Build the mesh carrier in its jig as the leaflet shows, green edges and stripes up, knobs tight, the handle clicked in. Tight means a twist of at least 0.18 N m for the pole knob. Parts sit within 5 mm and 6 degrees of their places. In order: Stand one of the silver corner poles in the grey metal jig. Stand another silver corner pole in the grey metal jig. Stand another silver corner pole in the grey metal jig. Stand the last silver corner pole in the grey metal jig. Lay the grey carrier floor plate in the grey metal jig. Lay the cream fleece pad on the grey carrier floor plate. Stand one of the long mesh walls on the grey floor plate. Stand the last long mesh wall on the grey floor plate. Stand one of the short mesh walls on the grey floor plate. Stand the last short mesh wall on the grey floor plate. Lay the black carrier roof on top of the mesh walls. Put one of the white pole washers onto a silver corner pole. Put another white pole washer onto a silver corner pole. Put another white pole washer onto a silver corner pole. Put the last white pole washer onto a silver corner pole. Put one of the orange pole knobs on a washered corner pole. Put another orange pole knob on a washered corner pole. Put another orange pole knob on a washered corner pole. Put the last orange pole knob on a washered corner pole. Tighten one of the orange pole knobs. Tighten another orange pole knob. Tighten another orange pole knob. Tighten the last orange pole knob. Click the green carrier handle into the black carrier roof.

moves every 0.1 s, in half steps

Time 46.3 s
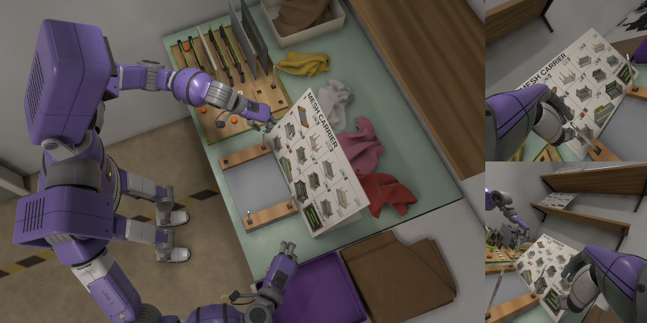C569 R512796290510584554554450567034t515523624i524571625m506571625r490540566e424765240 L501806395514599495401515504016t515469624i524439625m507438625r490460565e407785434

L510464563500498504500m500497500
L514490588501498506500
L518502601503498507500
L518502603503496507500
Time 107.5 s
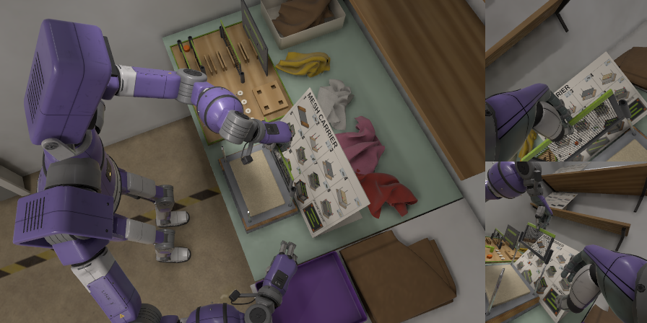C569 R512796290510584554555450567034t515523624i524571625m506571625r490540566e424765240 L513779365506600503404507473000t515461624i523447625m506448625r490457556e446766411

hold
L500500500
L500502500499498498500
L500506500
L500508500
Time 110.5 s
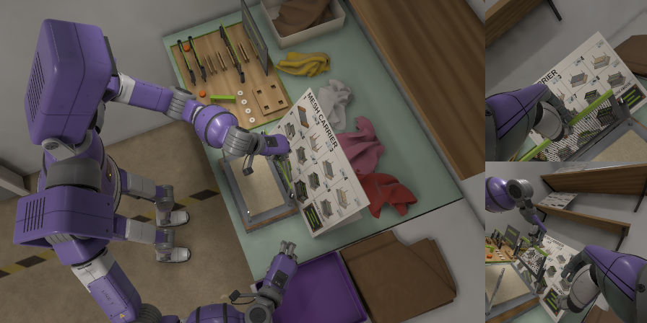C569 R512796290510584554555450567034t515523624i524571625m506571625r490540566e424765240 L512802364506600503404507473000t515461624i523447625m506449625r490457556e434781405

L499562498
L498550501
L499536503
L499524503t501469485i497515493m498521486
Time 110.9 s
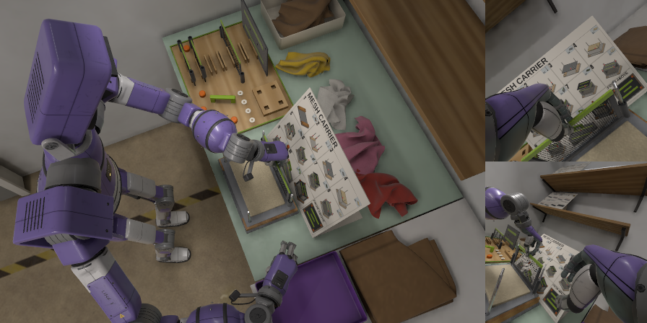C569 R512796290510584554555450567034t515523624i524571625m506571625r490540566e424765240 L512813364507600503404507473000t515461624i523447625m506449625r490457556e430784405

L500512500t500489496i499505498m499508496
L500506500t500501500i501500500m500499500
Li501499500
Lt500501500i500498500m500498500
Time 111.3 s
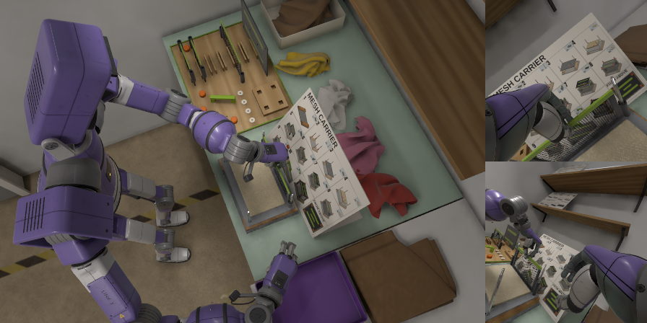C569 R512796290510584554555450567034t515523624i524571625m506571625r490540566e424765240 L512815365507600503404507473003t515464625i523446625m506447626r490457556e429785405

L500494500t500501500i500498500m500498500
L500484500t500505500i500494500m500493500r500501502
L502462499t500511499i501489500m500487499r500501505
L502442504t500509500r500503506
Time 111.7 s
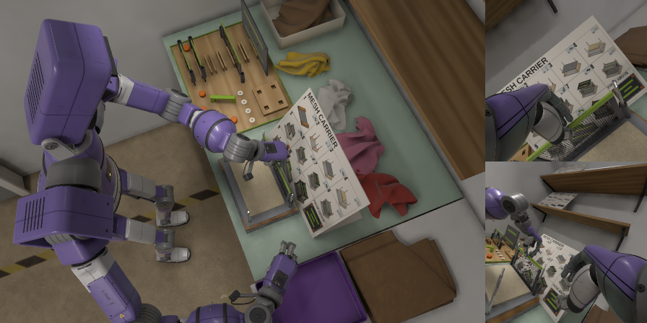C569 R512796290510584554555450567034t515523624i524571625m506571625r490540566e424765240 L512811365507600503404507473013t515468624i523440625m506440625r490458558e430784405

L496430521500498500500i501493500m500492500r500502506
L490432542r500501505
L482456569499498503500r500500504e493492555
L473482590e474498572
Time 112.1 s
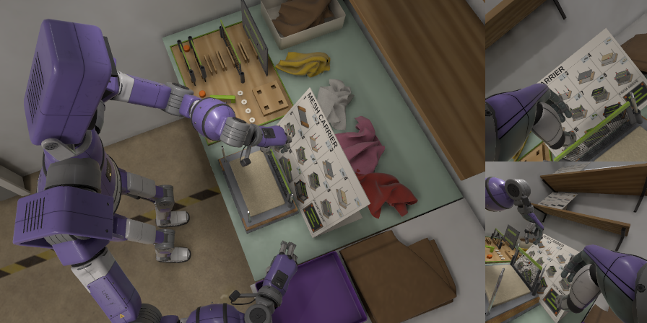C569 R512796290510584554554450567034t515523624i524571625m506571625r490540566e424765240 L511798371507600503404508472027t515474625i524433625m506433625r490460564e432781411

L468496603499498503500e457504577
L466498602499498503500e451502573
L468502603499496503500e448498572
L471504604e448492571
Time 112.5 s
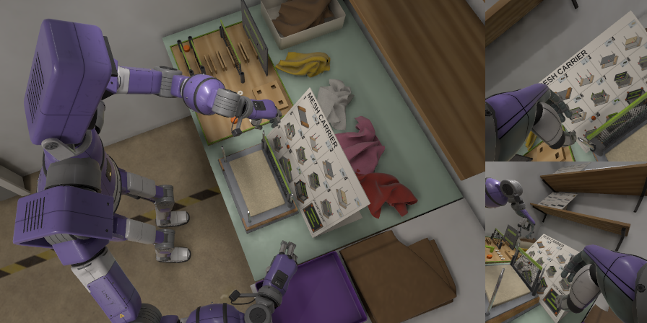C569 R512796290510584554554450567034t515523624i524571625m506571625r490540566e424765240 L503797395505600502405506470027t515474625i524433625m506432625r490460566e422782428

L471506604499498503500e445488569
L469506599499498503500
L467508599
L466510602501498502500
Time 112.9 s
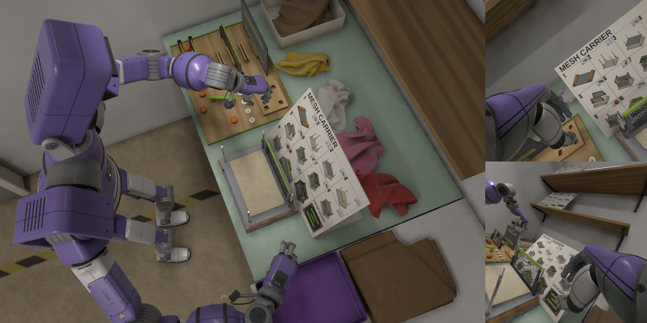C569 R512796290510584554554450567034t515523624i524571625m506571625r490540566e424765240 L496799418504600501405504469027t515474625i524433625m506432625r490460566e408779442

L467514599
L469516600500498500500
L471520600498498501500
L470524602499496503500
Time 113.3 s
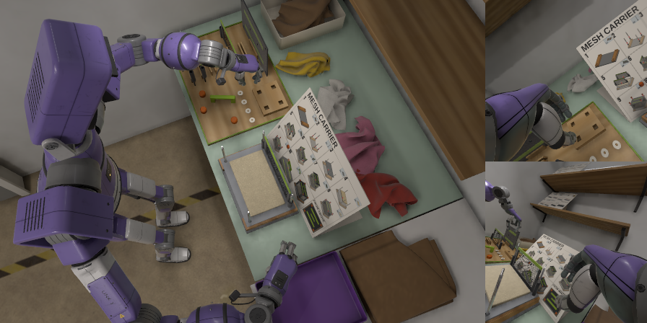C569 R512796290510584554554450567034t515523624i524571625m506571625r490540566e424765240 L489802440503600501405503468027t515474625i524433625m506432625r490460566e394773453

L468524603
L467522601
L467522601500498500500
L469522599
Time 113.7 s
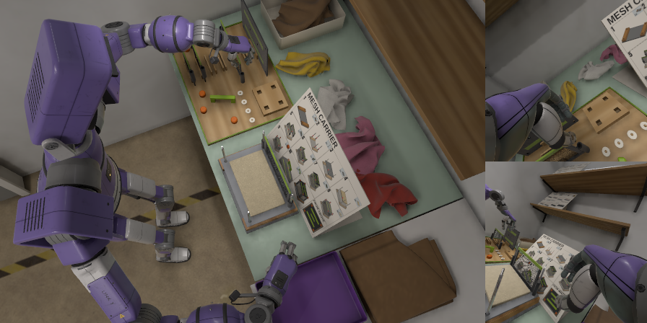C569 R512796290510584554554450567034t515523624i524571625m506571625r490540566e424765240 L482807462502600501406502466027t515474625i524433625m506432625r490460566e383766459

L468522597501498502500
L466522598
L466520598499498503500
L468520592
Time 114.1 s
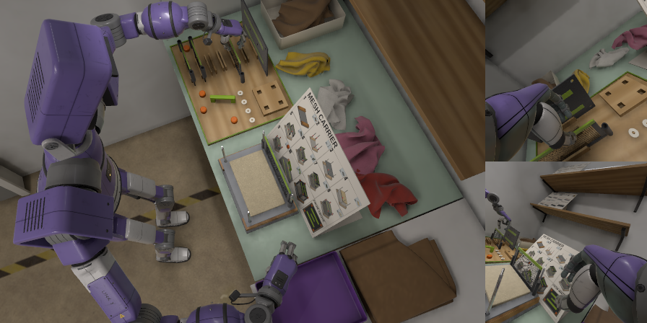C569 R512796290510584554554450567034t515523624i524571625m506571625r490540566e424765240 L475812483501600500406501465027t515474625i524433625m506432625r490460566e378761462

L474516576
L482512554
L492504527502498499500
hold
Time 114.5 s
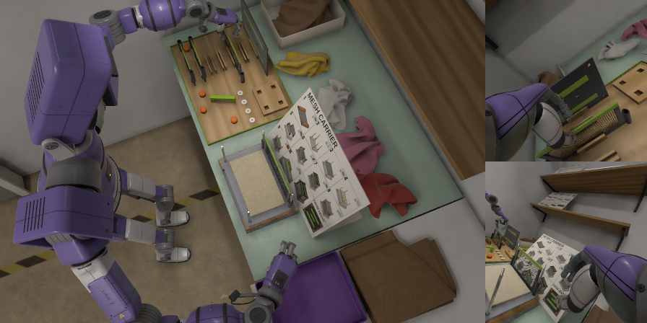C569 R512796290510584554555450567034t515523624i524571625m506571625r490540566e424765240 L471814496501600500406501465027t515474625i524433625m506432625r490460566e378759463

hold
hold
hold
L500522500t500496500i500502500m500503500
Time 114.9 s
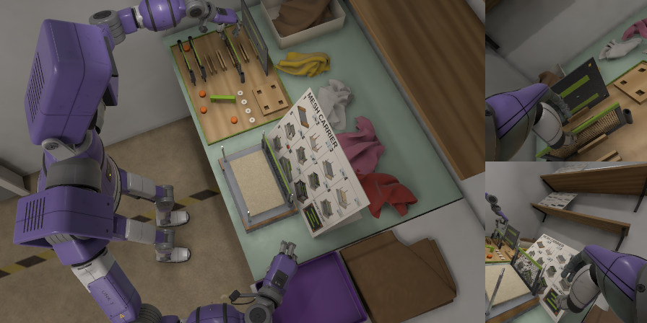C569 R512796290510584554554450567034t515523624i524571625m506571625r490540566e424765240 L471815496501600500407501464027t515474625i524433625m506432625r490460566e378759462

L500540500498500501500t500494500i500505500m500505500
L501542502t500495500
L501532502t501490498i499504499m500504499r500500499
L500522500t500498500i500502500m500502500r500500501
